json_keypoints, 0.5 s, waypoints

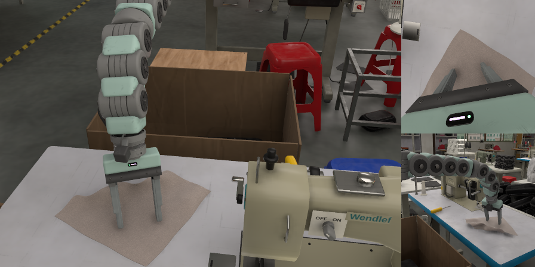R 850 -34 16, 27 12 -95, 38 -93 0, 70. Base. Camera 1447 183 641, -83 -12 -55, -14 99 0
{"arm": {"points": [817.5, -47.6, 130.9, 833.4, 7.9, 16.5, 867.6, -75.3, 16.3]}, "base": [0.0, 0.0, 0.000]}

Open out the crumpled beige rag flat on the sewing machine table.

{"arm": {"points": [805.0, -76.2, 127.7, 820.5, -25.9, 10.9, 836.2, -114.5, 9.5]}}
